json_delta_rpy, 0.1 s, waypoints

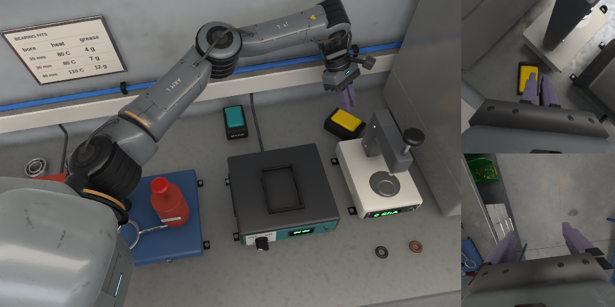R 442 -322 1283, 12 6 -99, 27 -96 -3, 94. L 544 646 1027, 36 -31 -88, -65 -76 0, 12. Base. Camera 359 -43 1818, -14 53 -84, 99 13 -8

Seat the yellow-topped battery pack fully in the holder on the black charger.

{"right": {"position": {"x": -0.3, "y": -0.1, "z": -0.1}}, "left": {"position": {"x": 7.2, "y": 12.7, "z": -34.0}, "rotation": {"roll": 0.4, "pitch": 0.1, "yaw": 0.6}, "grip": 0.48}, "base": {"forward": 0.2, "left": 0.0, "turn_left": 0.0}}
